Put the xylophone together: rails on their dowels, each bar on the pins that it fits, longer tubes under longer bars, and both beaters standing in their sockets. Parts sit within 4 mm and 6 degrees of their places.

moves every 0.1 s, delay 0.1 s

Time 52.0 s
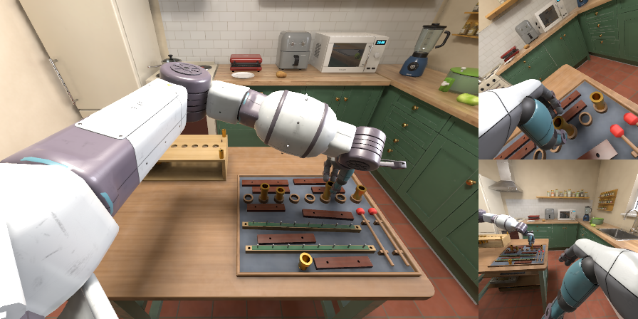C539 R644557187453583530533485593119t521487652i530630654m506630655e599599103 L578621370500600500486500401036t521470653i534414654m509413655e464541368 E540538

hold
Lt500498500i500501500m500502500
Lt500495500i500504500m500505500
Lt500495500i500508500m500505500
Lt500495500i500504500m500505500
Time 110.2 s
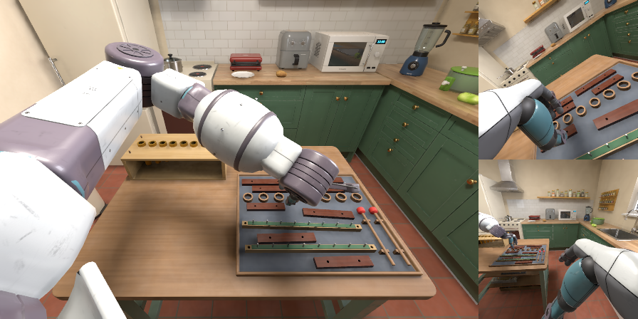C539 R643555187453583530533485593119t521487652i530630654m506630655e599598103 L537615350500599514500514401036t521470653i534414655m509414654e437532368 E540538

L528522471501503500500e549514499
L519518482e533510498
L508514492e515509499
L501508498
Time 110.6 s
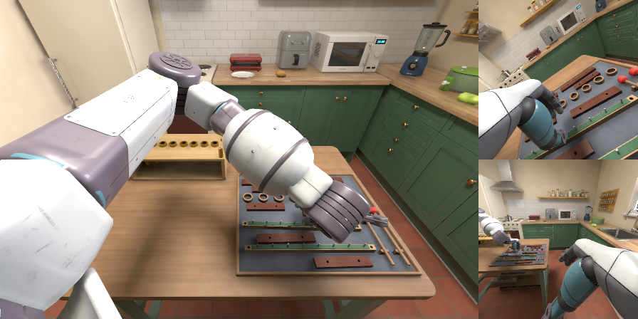C539 R643556187453583530533485593119t521487652i530630654m506630655e599597103 L547623340500599516497516401036t521470653i534414655m509414654e457536368 E540538

L499504499
L499502500500500500500
L500501500
hold
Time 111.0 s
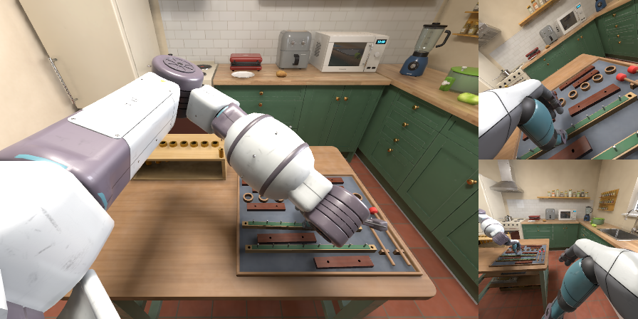C539 R643555187453583530533485593119t521487652i530630654m506630655e599597103 L547624340500599516497516401036t521470653i534414655m509414654e459538368 E540538

hold
hold
L499506500t500498500i500503500m500502500
L499512500t500494500i500506500m500505500
L500518500i500506500
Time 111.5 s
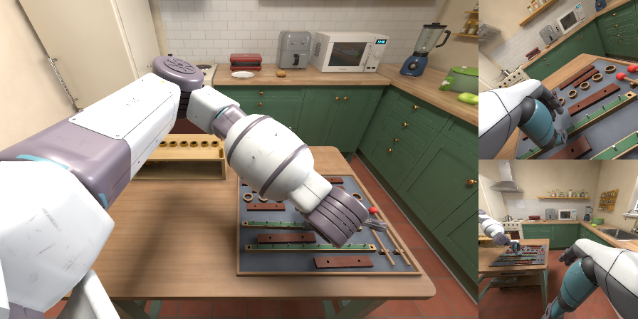C539 R643555187453583530533485593119t521487652i530630654m506630655e599597103 L547627340500599515497515401031t521468653i534417655m509416654e459540368 E540538

L501519500t500495500i500505500m500505500e504509500
L501516500t500498500m500501500e504506500
L501511501t500494499i499504499m500503499
L500506503t500501500i499500500m501500500
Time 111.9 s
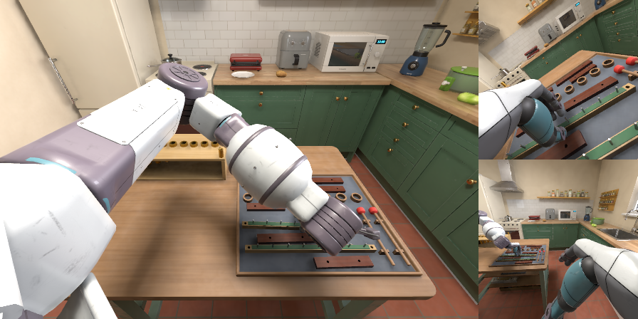C539 R643555187453583530533485593119t521487652i530630654m506630655e599597103 L547633340500599516497516401021t521463653i534422655m509420654e460543368 E540538

L500502505499501500500t500500501i500499500m500501500
L500501505495500500500t500501500
L500503504490500500500
L500506502489500500500
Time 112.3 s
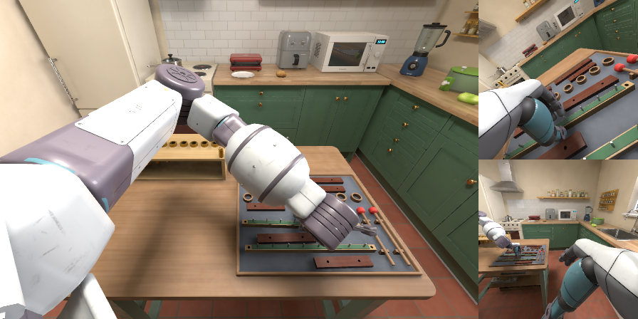C539 R643555187453583530533485593119t521487652i530630654m506630655e599597103 L547634341500600509497509400021t521463653i534421655m509421654e456543369 E540538

L500506501491500500500
L500504500494500500500
hold
hold
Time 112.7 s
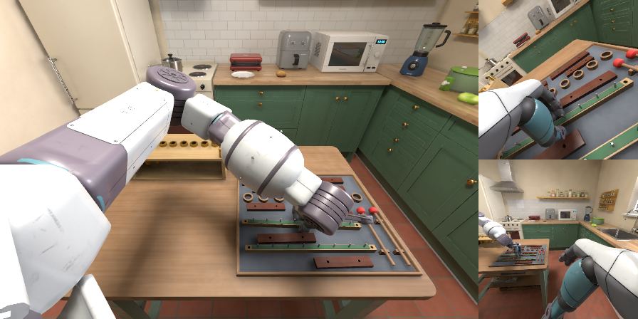C539 R643555187453583530533485593119t521487652i530630654m506630655e599597103 L547636341500600500497500400021t521463653i534421655m509421654e453544369 E540538

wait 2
Lt500499500i500502500m500501500
Lt500496500i500505500m500504500
Li500506500
Lt500496500m500504500
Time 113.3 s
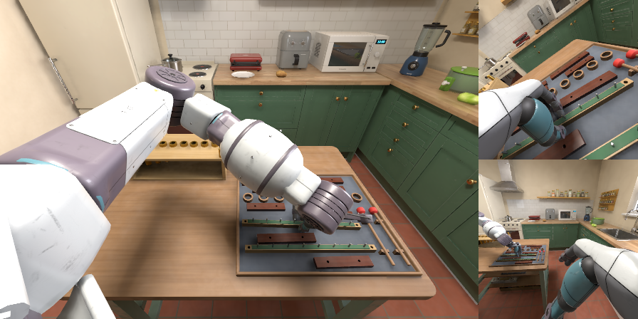C539 R643555187453583530533485593119t521487652i530630654m506630655e599597103 L547636341500600500497500400015t522460653i534425655m509424654e452544369 E540538

Lt500499500m500501500
Lt501492498i499505498m500503499
Lt501485495i498508497m500505497
Lt501484495m499506497
Lt502484495i499509497m499507497
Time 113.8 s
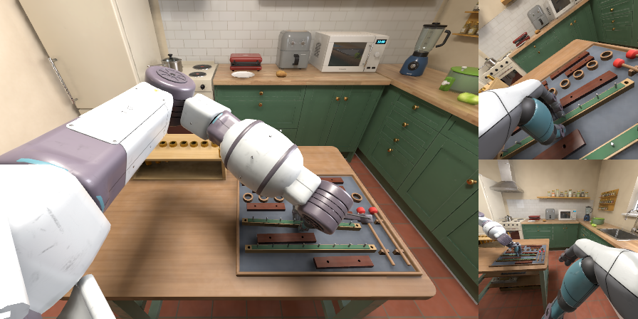C539 R643555187453583530533485593119t521487652i530630654m506630655e599597103 L547636341500600500497500400011t521458652i533427655m509426654e452544369 E540538

L500499500t502484495m499508497
L500496500
L500489499i498509497e500491500
L499479500e497485500
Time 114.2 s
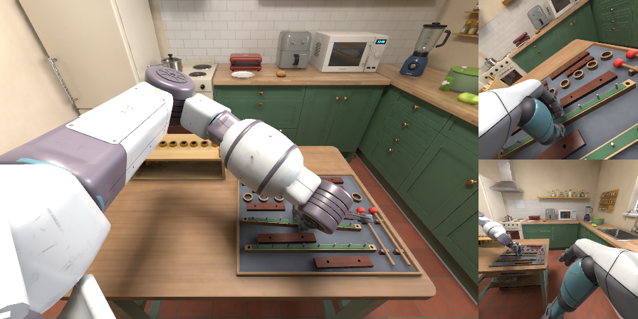C539 R643555187453583530533485593119t521487652i530630654m506630655e599597103 L547635341500600500497500400011t521458653i534427654m509426654e452543369 E540538

L496466503e490478500
L490456509
L480455516
L469460523e449481497
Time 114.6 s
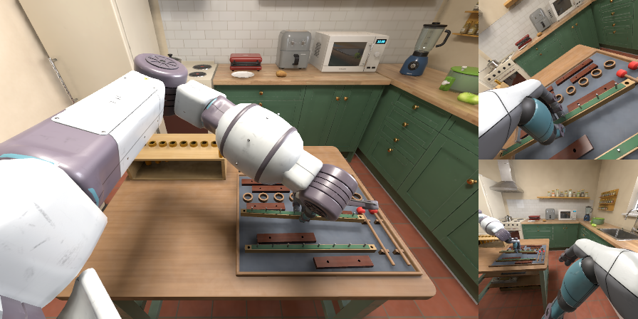C539 R643555187453583530533485593119t521487652i530630654m506630655e599597103 L544620344500600500497500400010t521458653i534427654m508426654e443534369 E540538

L462469530t502485495m500506497e441483494
L459475533500501500500e437489490
L457481534e434497488
L454483535e433501482
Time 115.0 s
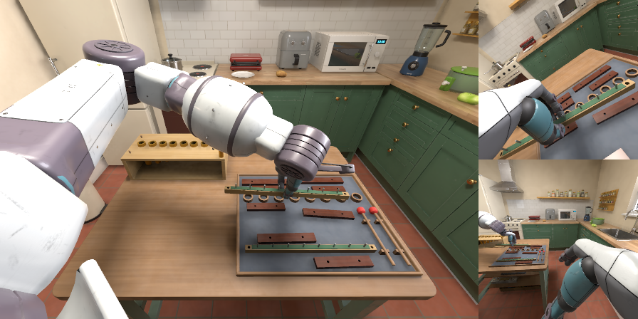C539 R643555187453583530533484593119t521487652i530630654m506630655e599597103 L529608356500600500496500400010t521458652i534427654m509426653e418530365 E540538

L453487536e435505480
Re500498500 L453487536e438506477
L455486536t503484495m499507498e443505474
L456486536e448510474
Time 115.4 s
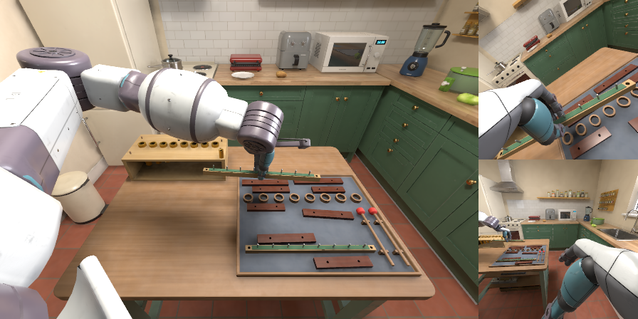C539 R643556187453583530533485593119t521487652i530630654m506630655e599598103 L510603370500600500496500400010t521458652i534427654m509426653e392532356 E540538

L457484535e451511472
L456485535e456510472
L455489534e459512471
L455486534501501500500t502485495m500506497
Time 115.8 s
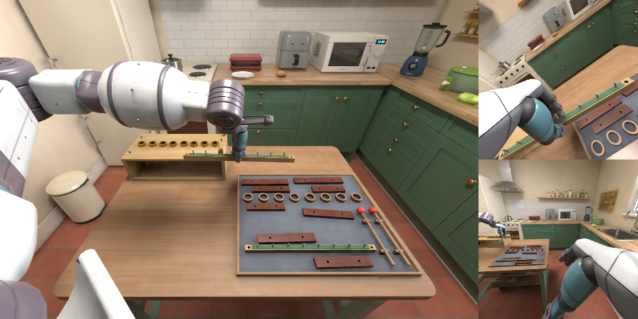C539 R643555187453583530533485593119t521487652i530630654m506630655e599597103 L494598383500600500496500400010t521458652i534427655m508426654e377535347 E540538

L455486534
L454486535
L455486536
L455487536
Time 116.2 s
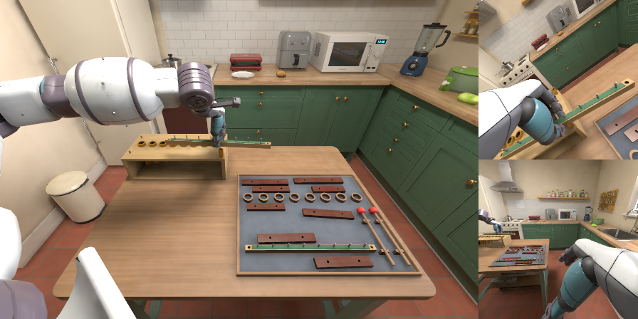C539 R643555187453583530533484593119t521487652i530630654m506630655e599597103 L473591399500600500494500400010t521458652i534427655m509426654e360542333 E540538

L455487537
L454489536
L453493536e488510483
L453498535e489510486
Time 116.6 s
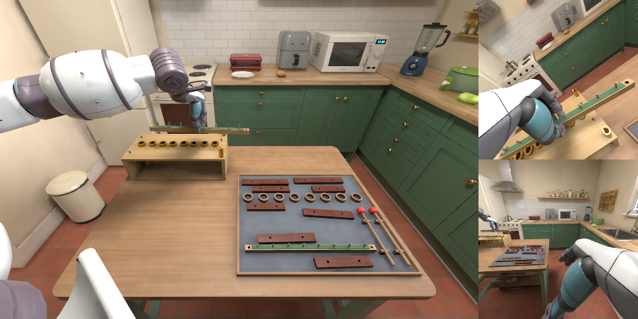C539 R643555187453583530533485593119t521487652i530630654m506630655e599597103 L454586414500600500494500400010t521458652i534427655m509426654e353545326 E540538

L454507535e490509487
L458518532501501500500e493507490
L469531524
L481537514
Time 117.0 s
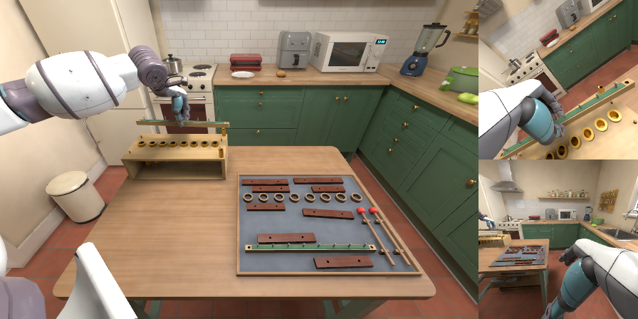C539 R643555187453583530533485593119t521487652i530630654m506630655e599597103 L438589427500600500494500400010t521458652i534427655m509426654e351547322 E540538

L492532506
L498520501
L502509499
L502504499
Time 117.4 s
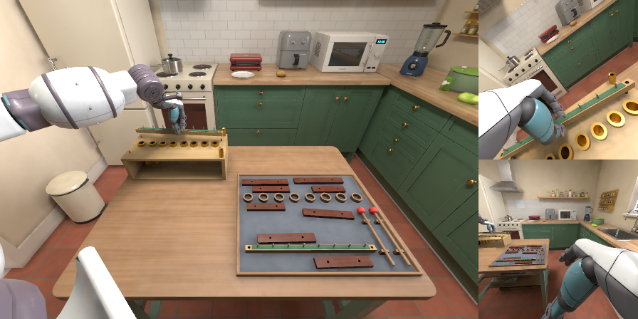C539 R643555187453583530533485593119t521487652i530630654m506630655e599597103 L433602430500600500494500400010t521458652i534427655m509426654e350548321 E540538

L501502499500500500500
hold
hold
L500501500
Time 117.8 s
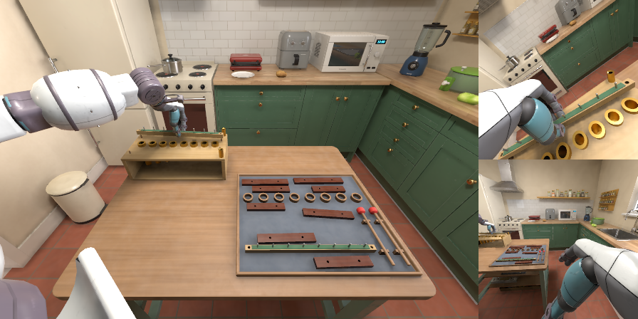C539 R643555187453583530533485593119t521487652i530630654m506630655e599597103 L433603430500600500494500400010t521458652i534427655m509426654e350548321 E540538

hold
hold
hold
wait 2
L501503500501499501500
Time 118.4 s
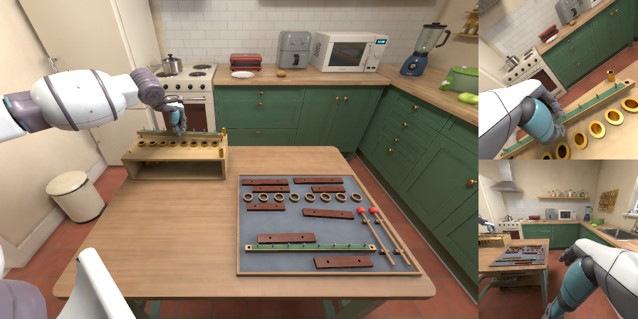C539 R643555187453583530533485593119t521487652i530630654m506630655e599597103 L433603430500600500494500400010t521458652i534427655m509426654e350548321 E540538

L502506500502498501500
L501508500502498500500
L500508500
L500508500
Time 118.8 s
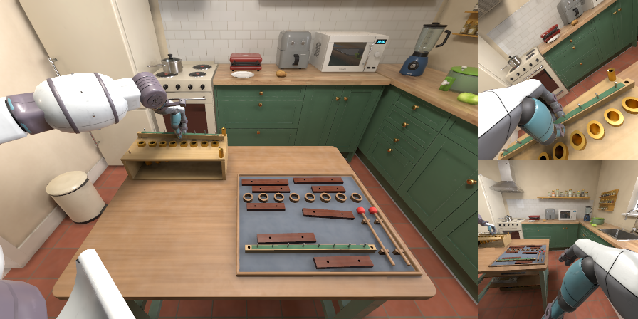C539 R643555187453583530533485593119t521487652i530630654m506630655e599597103 L433606430500600502496502400010t521458652i534427655m509426654e350548321 E540538

L501507500
hold
L500501500
hold
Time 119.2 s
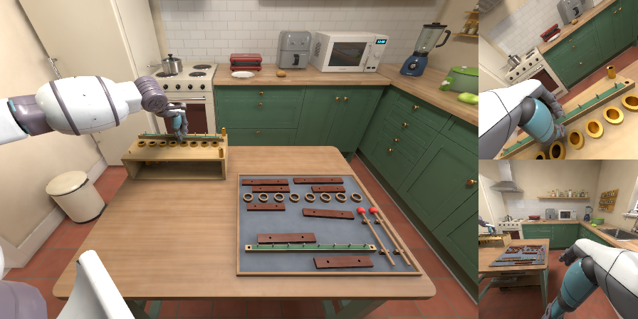C539 R643555187453583530533485593119t521487652i530630654m506630655e599597103 L433608430500600503496503400010t521458652i534427655m509426654e350548321 E540538

hold
Lt501492498i499505499m500503499
Lt499500500i500501500m500501500
L500500500t500501500i500499500m500499500
hold
Lt500500499i500499500m500499500
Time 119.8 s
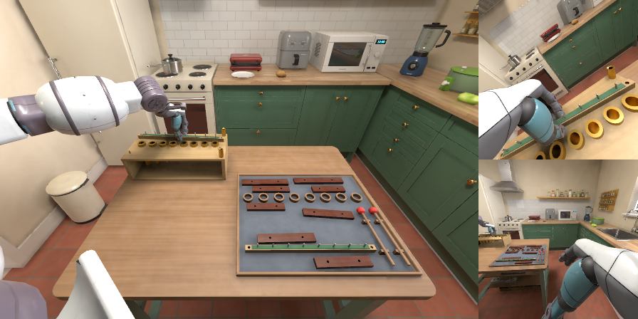C539 R643555187453583530533485593119t521487652i530630654m506630655e599597103 L433608430500600503496503400014t521460653i534425655m509425654e350548321 E540538

Lt500501500i500499500m500499500
Lt500502500i500498500m500498500
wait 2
Li500497500m500499500
Lm500499500
L500499500
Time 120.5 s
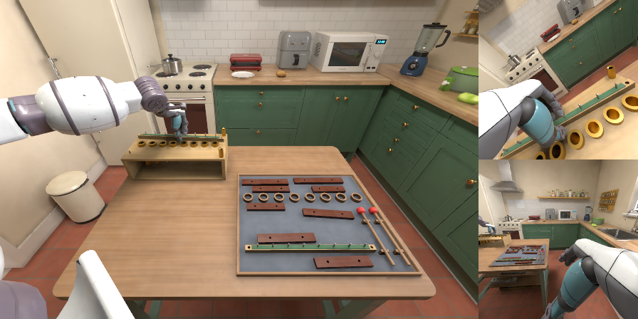C539 R643555187453583530533485593119t521487652i530630654m506630655e599597103 L433608430500600502496502400018t521462653i534423655m509423654e350548321 E540538

L500494500t500501501
L500486500
L503474497m500499500
L508462493
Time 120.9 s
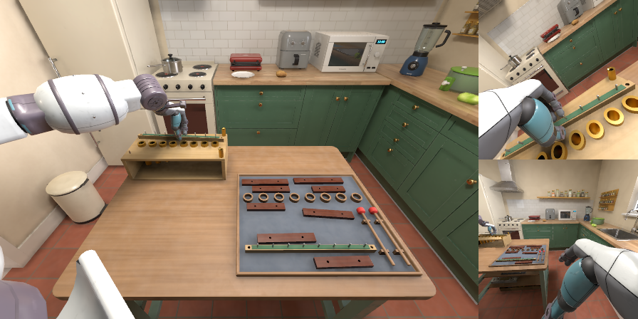C539 R643555187453583530533485593119t521487652i530630654m506630655e599597103 L433604430500600503496503400021t521463653i534421655m509422654e350548321 E540538

L516460485499499501500e504501504
L526466475
L535478467498500500500
L539491462498500500500
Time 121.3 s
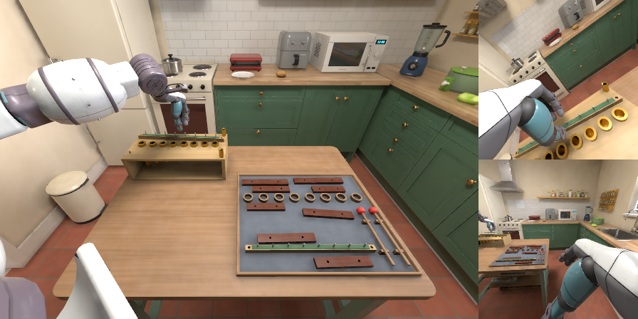C539 R643555187453583530533485593119t521487652i530630654m506630655e599597103 L441590423500600502497502400021t521463654i534421655m509421654e351547322 E540538

L541500460
L541506460498500500500
L540509460497500500500
L540511461
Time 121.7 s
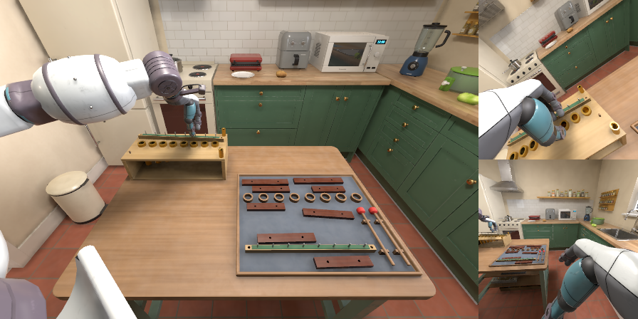C539 R643556187453583530533485593119t521487652i530630654m506630655e599597103 L458590406500600500497500400021t521463654i534421655m509421654e354544327 E540538

L540511462498499500500
L541513462
L541512462498500500500
L540511463498500500500
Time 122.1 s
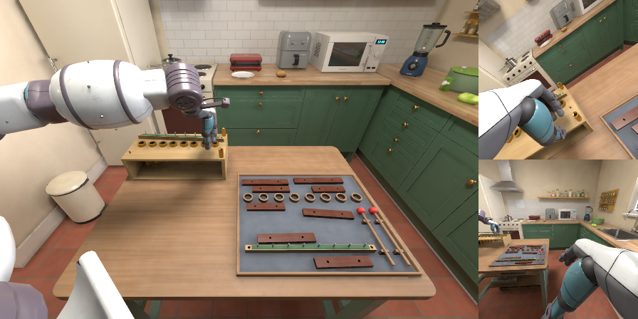C539 R643555187453583530533485593119t521487652i530630654m506630655e599597103 L474595390500600499498499400021t521463654i534421655m509421654e362541336 E540538

Re500500500 L540510463498500500500e531486527
L540510462498500500500e535484528
L540510462498500500500e541485529
L540512461e545488529
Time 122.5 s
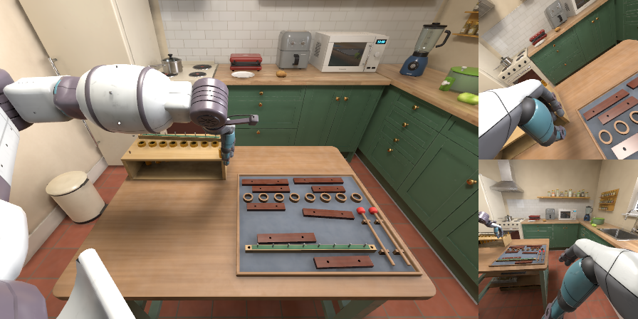C539 R643555187453583530533485593119t521487652i530630654m506630655e599597103 L491599375500600497498497400021t521463654i534421655m509421654e376535347 E540538

L541511461498499500500e549488530
L540511461e552488528
L540510462498500500500e555489526
L539510462498500500500e558489523
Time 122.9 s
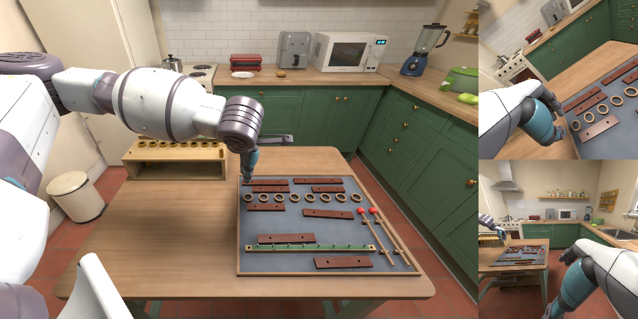C539 R643556187453583530533485593119t521487652i530630654m506630655e599597103 L507604359500600495499495400021t521463654i534421655m509421654e398531358 E540538

L539509462498500500500
L540510463498500500500
L540511463498499500500e565497516
L540512463e567498512
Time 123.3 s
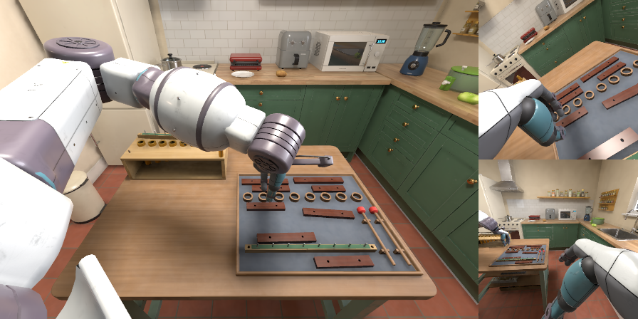C539 R643555187453583530533485593119t521487652i530630654m506630655e599597103 L521606345500600493499493400021t521463654i534421655m509421654e416528365 E540538

L540514463498500500500e567502508
L539518463e565508505
L536521467e560512502
L531526471499500500500e552516500
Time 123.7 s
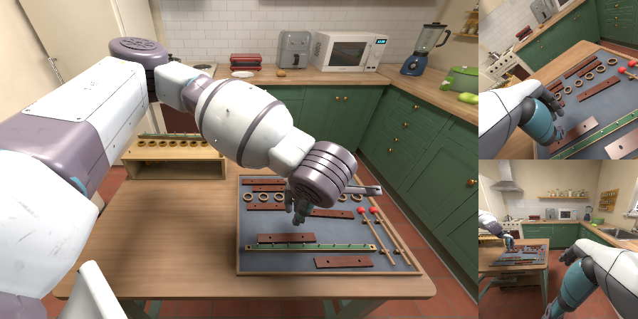C539 R643555187453583530533485593119t521487652i530630654m506630655e599597103 L539613328500600491500491400021t521463654i534421655m509421654e451530368 E540538

L521528479e539517498
L510521489499500499500e521513497
L502514496
L499507499
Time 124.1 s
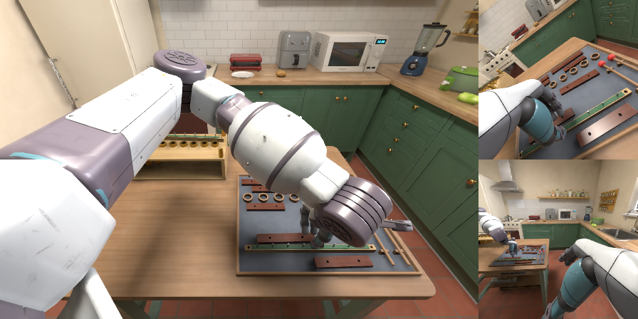C539 R643556187453583530533485593119t521487652i530630654m506630655e599597103 L547624321500599490500490401021t521463654i534421655m509421654e462536368 E540538

hold
hold
hold
hold
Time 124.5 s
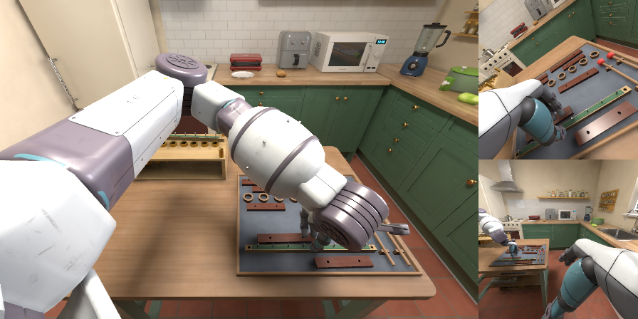C539 R643555187453583530533485593119t521487652i530630654m506630655e599597103 L547625320500599489500489401021t521463654i534421655m509421654e462537368 E540538

hold
hold
L499506500
L498512500
L498517500
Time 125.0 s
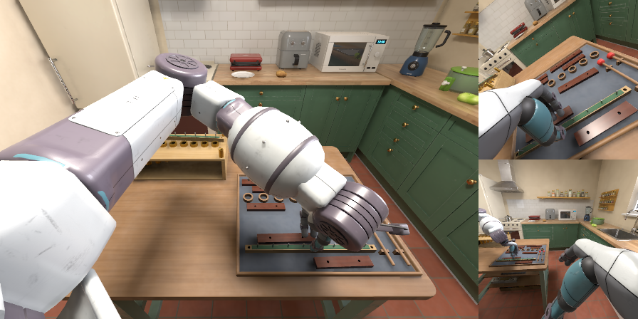C539 R643555187453583530533485593119t521487652i530630654m506630655e599597103 L547625320500599489500489401021t521463654i534421655m509421654e462537368 E540538

L499517500
L500514500e502507500
L500510500500499500500e503502500
L500504497e505501499
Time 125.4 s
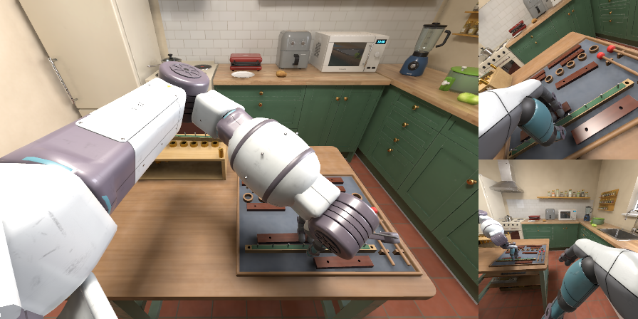C539 R643555187453583530533485593119t521487652i530630654m506630655e599597103 L546632320500599489500489401021t521463654i534421655m509421654e462541368 E540538

L500501492
L500499490
L500501491501500500500
L500503495506500500500
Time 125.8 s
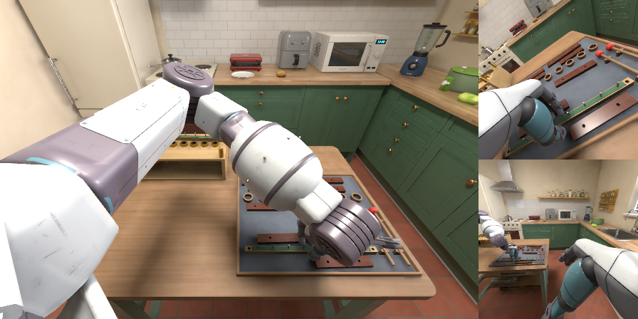C539 R643555187453583530533485593119t521487652i530630654m506630655e599597103 L546633318500599490501490401021t521463654i534421655m509421654e465542368 E540538

L500505498511500500500
L501507500512500500500
L501508501510500501500
L500506501506500501500
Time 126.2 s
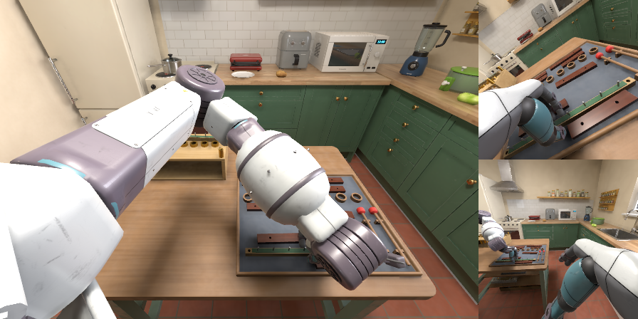C539 R643555187453583530533485593119t521487652i530630654m506630655e599597103 L546635317501600501501501400021t521463654i534421655m509421654e472544366 E540538

hold
hold
hold
Lt500497500i500503500m500501501
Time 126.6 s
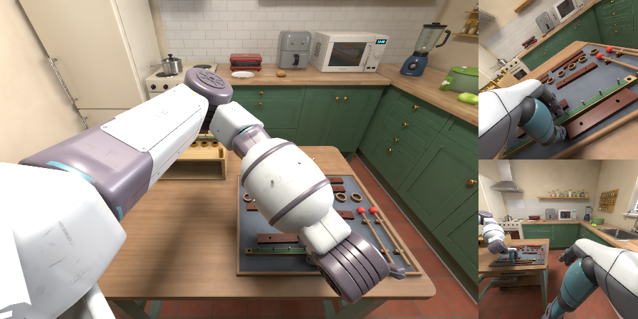C539 R643555187453583530533485593119t521487652i530630654m506630655e599597103 L547636318500600507501507400021t521463654i534421655m509421654e475545365 E540538

Lt500494500i500506500m500504501
Lt500494500i500506500m500505500
Lt500499499i500502499m500503499
Lt501496499i499502499
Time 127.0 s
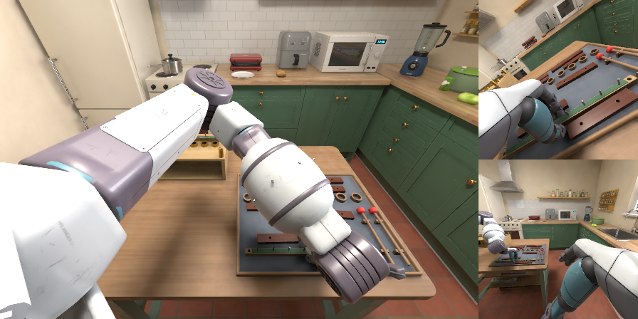C539 R643555187453583530533485593119t521487652i530630654m506630655e599597103 L546636318500600507501507400014t521459654i534425655m509424655e475545365 E540538

Lt501492497i499504498m500502498
Lt502487496i499506498m500504498
L501499500t502484495i499508497m500506497
L501497500t502484495m499507497
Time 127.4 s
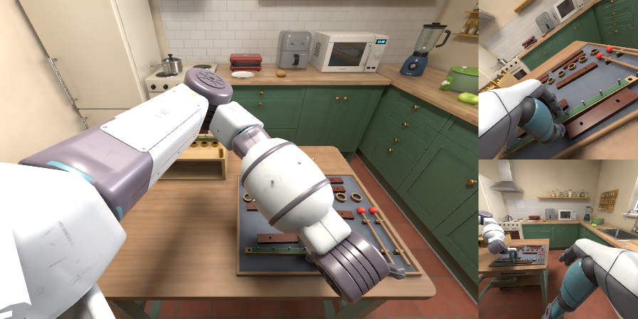C539 R643555187453583530533485593119t521487652i530630654m506630655e599597103 L546636318500600507501507400011t521457653i534426654m509425654e475545365 E540538

L501489500t502484495i499509497e500491500
L499481500m499507497e497486501
L496475503e491482502
L491475508e482482504
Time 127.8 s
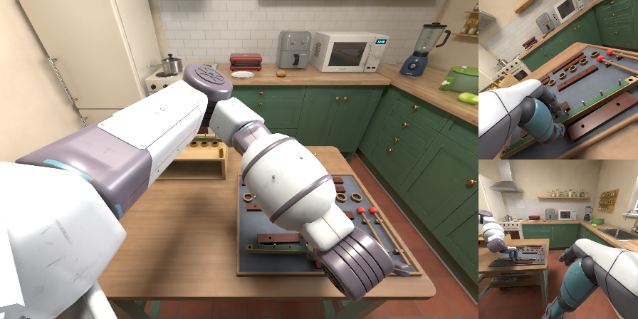C539 R643555187453583530533485593119t521487652i530630654m506630655e599597103 L546631318500600507501507400011t521457653i534426654m509425654e474540366 E540538

L481475518e466479506
L469478528e446482508
L463480535e435484506
L462482538500499500500e431485503
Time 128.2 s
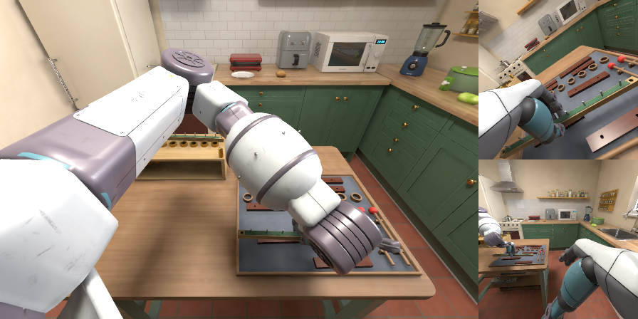C539 R643556187453583530533485593119t521487652i530630654m506630655e599597103 L539622325500600507501507400011t521457653i534426654m509425654e461534368 E540538

L462484539e430487498
L462484540e427490494
L461486540501499500500e426495490
L461486541e425498486
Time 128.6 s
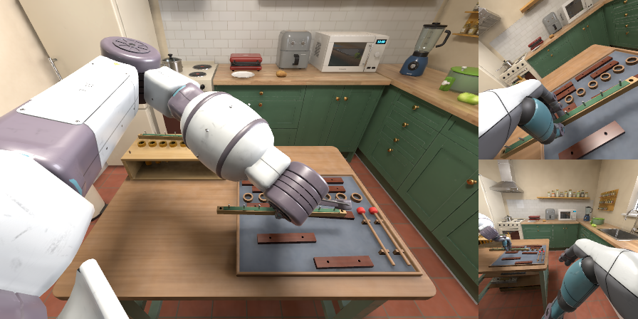C539 R643555187453583530533485593119t521487652i530630654m506630655e599597103 L524615340500600506502506400011t521457653i534426654m509425654e432529368 E540538

Re500498500 L459487540500499500500e426502481
L457487539500499500500e426505476
L456486536e430510471
L456484535501499500500e433513469
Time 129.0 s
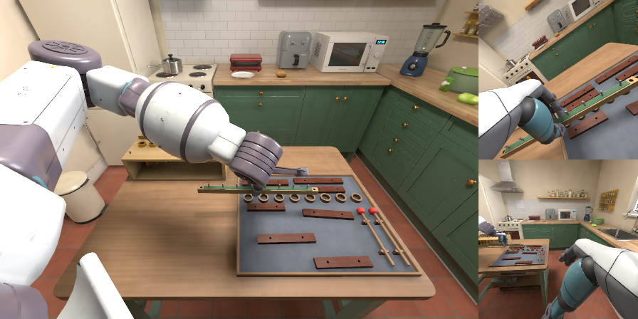C539 R643556187453583530533484593119t521487652i530630654m506630655e599598103 L505610359500600506503506400011t521457653i534426654m509425654e394531357 E540538

Re500499500 L453486532e436517464
L452484531501499500500
L450488529
L451485530501499500500
